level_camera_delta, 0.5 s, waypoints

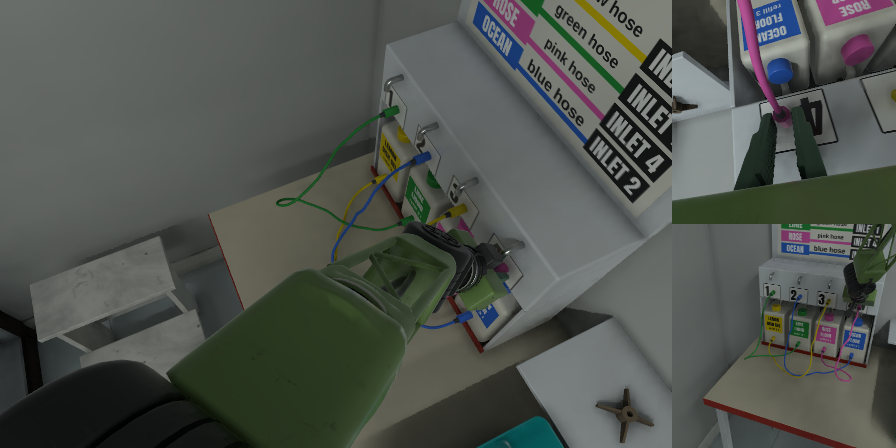R 257 721 309, 64 72 28, -41 0 91, 19. Base. Camera 1015, -1 88 48, 100 1 0

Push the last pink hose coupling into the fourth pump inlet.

R488488494500500500510
